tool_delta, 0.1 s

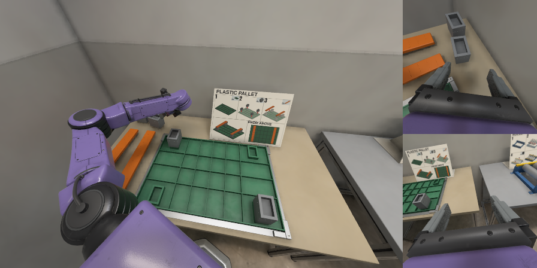R 532 364 -142, 16 39 91, 99 -5 -16, 94. L -192 473 630, -49 71 50, 71 0 70, 85. Base. Head 34 46. Camera 621, 0 72 70, 100 0 0

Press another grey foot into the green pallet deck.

R500500500 L531482533517501483501 B500500500
